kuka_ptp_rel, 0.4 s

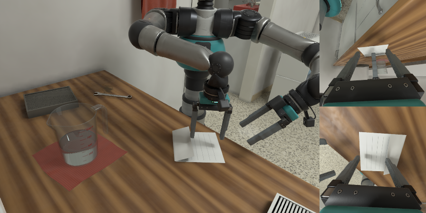R joints 93 14 -99 75 -85 84 60, 464 -9 947, -1 -2 -100, 1 -100 1, 80. L joints 71 51 -74 83 119 -68 -68, 463 112 964, 0 -71 -70, 100 0 0, 80. Torso joints 251. Camera 1064 -143 1390, -86 -2 -51, -4 100 3

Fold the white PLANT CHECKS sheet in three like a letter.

R: PTP_REL {A1 -0.28, A2 -2.36, A3 0.34, A4 -1.88, A5 0.17, A6 -0.14, A7 0.49}
L: PTP_REL {A1 -0.04, A2 0.07, A3 0.03, A4 -0.01, A5 0.04, A6 -0.02, A7 -0.08}
